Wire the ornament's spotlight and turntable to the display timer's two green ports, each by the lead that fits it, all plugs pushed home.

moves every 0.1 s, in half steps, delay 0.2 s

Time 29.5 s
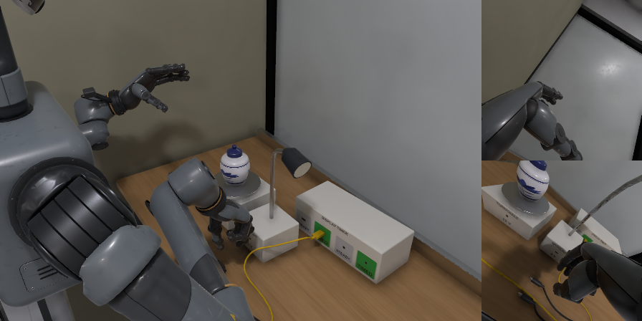C531 R488669439488599492582514556025t517533623i526574625m506574625r488533568e499640344 L455602506594505466468551420096t517513622i529394623m506393625r482393621e330628458

hold
Rt500495502i500505501m500496498
Rt499482503i501515502m500483488r500501500
Rt500466501i502523500m500471468r500504499
Rt500461497i502522498m500475459r499506499
Rt501470496i502517497m500487464r499506499
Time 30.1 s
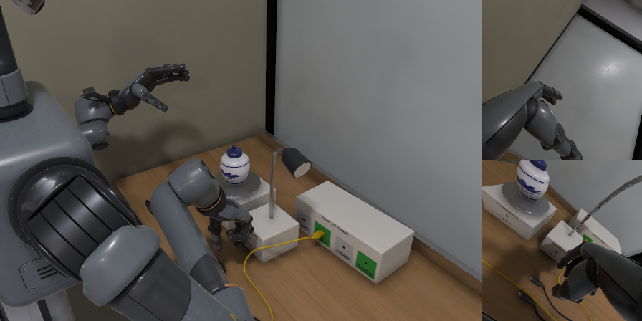C531 R488669439488599492582514556034t516523626i527584627m506564618r488533568e499640344 L455602506594505466468551420096t517513622i529394623m506393625r482393621e330628458

hold
Rm500499492
Rm500500497
Rt500502501i500498501
R497500501t500507501i499492501
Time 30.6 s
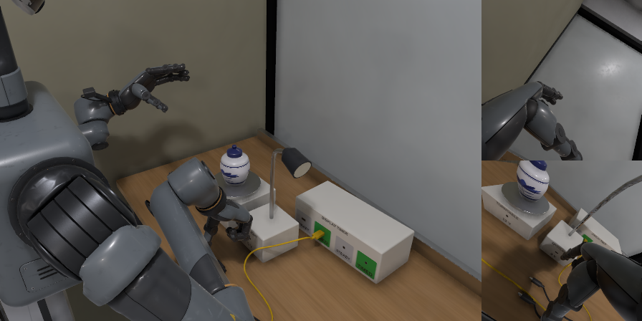C531 R488669439488599492582514556070t517488622i529605624m506544576r487540567e499640344 L455602506594505466468551420096t517513622i529394623m506393625r482393621e330628458

R494500504t500511501i499489501
R494500506499498502500t500513501i499489500
R493500508i499489495
R494500506i499488489
R494500504t500502499i499487485
R497500503498498499500t500501496i500489488
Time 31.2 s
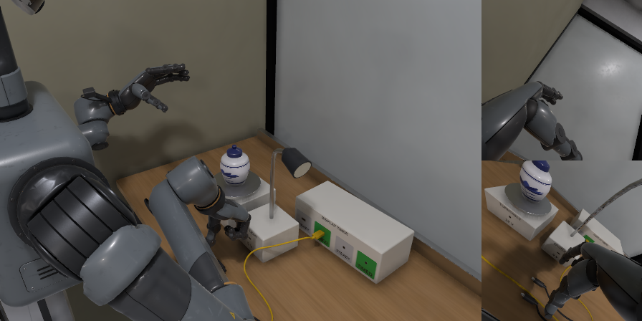C531 R487669440487599491581515556050t517500625i528590624m506544575r487540567e499640346 L455602506594505466468551420096t517513622i529394623m506393625r482393621e330628458

R497500503t500505492i499490494
R499502504499500502500t500512484i499490498
R499506502t500511486i500495500
R498526499t500510490i500495500
R499552497t500510497i500496500e497500484
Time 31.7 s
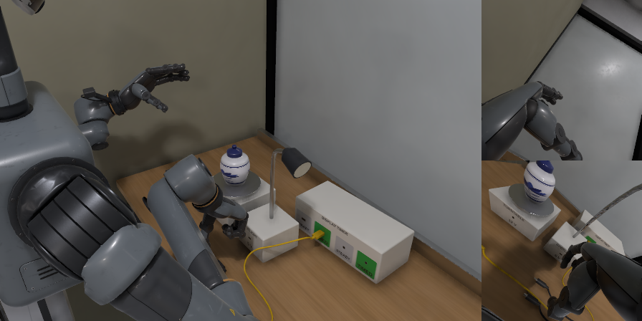C531 R486669441488599490581516557035t517507620i526573609m506544575r487540567e499641347 L455602506594505466468551420096t517513622i529394623m506393625r482393621e330628458

R501580498t500507499
R502596501t500504500
R500572500t500502500
R499536497t500502500
R498516499t500504500
